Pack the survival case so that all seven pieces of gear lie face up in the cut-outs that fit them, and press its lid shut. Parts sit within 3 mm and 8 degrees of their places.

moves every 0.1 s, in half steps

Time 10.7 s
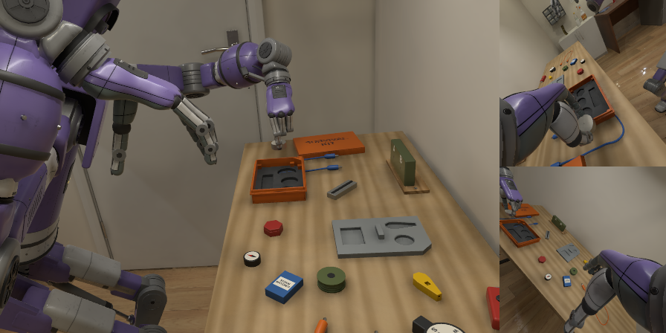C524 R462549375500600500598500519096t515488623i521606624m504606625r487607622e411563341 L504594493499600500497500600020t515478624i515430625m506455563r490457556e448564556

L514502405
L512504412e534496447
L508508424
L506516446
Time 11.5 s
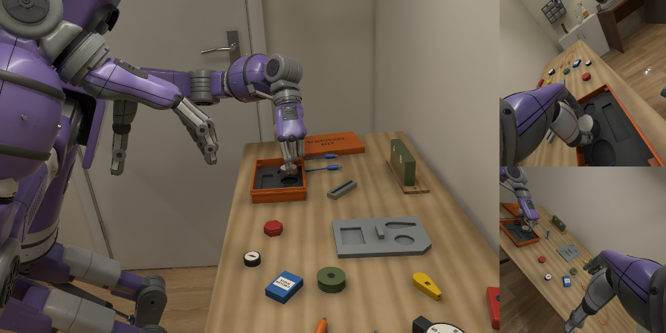C524 R462549375500600500598500519096t515488623i521606624m504606625r487607622e411563341 L507600469500600500497500600020t515478624i515430625m506455563r490457556e456566541

L500514500
hold
L499504498
hold
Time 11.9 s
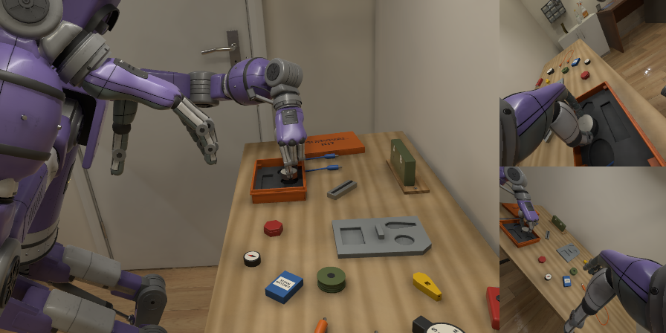C524 R462549375500600500598500519096t515488623i521606624m504606625r487607622e411563341 L507602469500600500497500600020t515478624i515430625m506455563r490457556e456567541

hold
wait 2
L500502500
L500504500
L500508500
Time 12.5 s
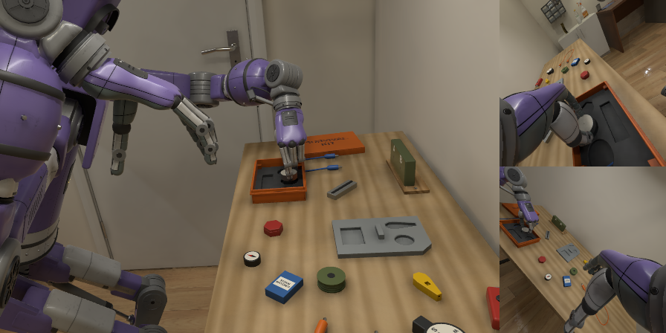C524 R462549375500600500598500519096t515488623i521606624m504606625r487607622e411563341 L507602468500600500497500600020t515478624i515430625m506455563r490457556e456567541

L500508500
L500510500
L500510500
L500508500
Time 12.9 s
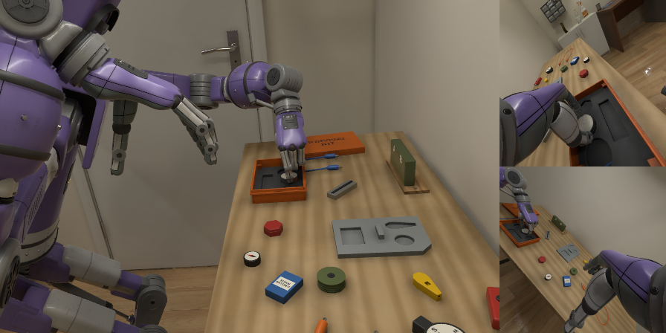C524 R462549375500600500598500519096t515488623i521606624m504606625r487607622e411563341 L507604469500600500497500600020t515478624i515430625m506455563r490457556e456568541

L500504500
hold
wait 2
Lt500494499i501506499
Lt499500500i500501500
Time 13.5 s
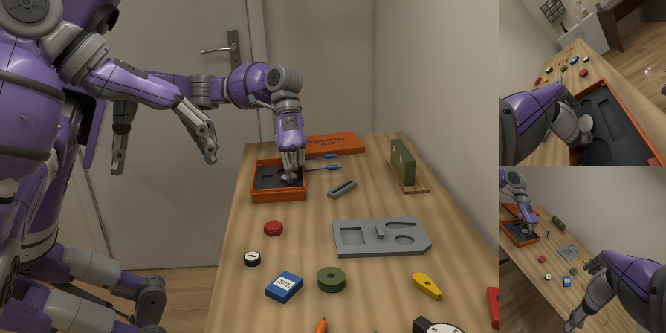C524 R462549375500600500598500519096t515488623i521606624m504606625r487607622e411563341 L507605468500600500497500600020t515478625i515430626m506455563r490457556e456569541

Lt500501500i500499500
Lt500502500i500498500
Lt500502500i500498500
Lt500503500i500497500
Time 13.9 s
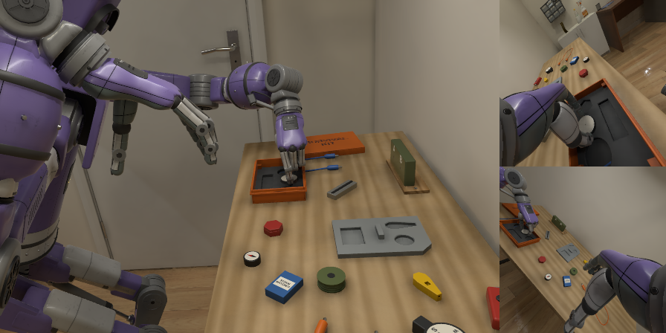C524 R462549375500600500598500519096t515488623i521606624m504606625r487607622e411563341 L507605468500600500497500600024t514480625i515428626m506455563r490457556e456569541

Lt501504500i500495500m500501504r500501504
Lt501502500i500496500m500502507r500501505
Lm500501509r500501505
Lr500501505
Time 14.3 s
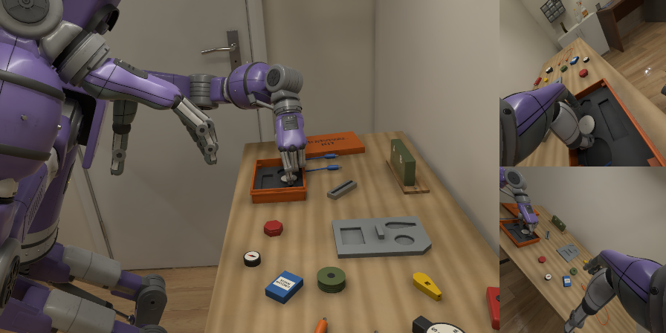C524 R462549375500600500598500519096t515488623i521606624m504606625r487607622e411563341 L507605469500600500497500600028t515483625i515424626m506457571r490458561e456569541

Lm500499504r500501505
Lm500499502r500501504
Lm500500502
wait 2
Lt500502500i500498500
L499498498
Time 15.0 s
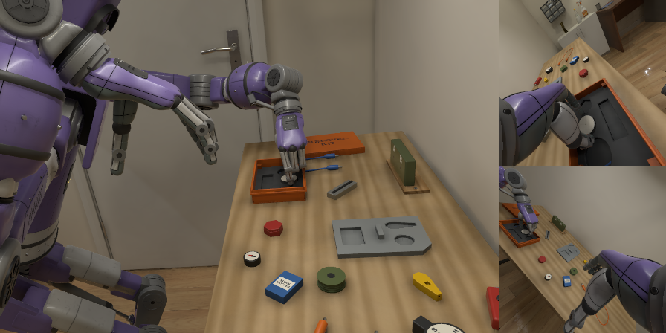C524 R462549375500600500598500519096t515488623i521606624m504606625r487607622e411563341 L507605469500600500497500600028t515483625i515423626m506457574r490459566e456569541

L497492499
L497484499
L499476498
L498468492
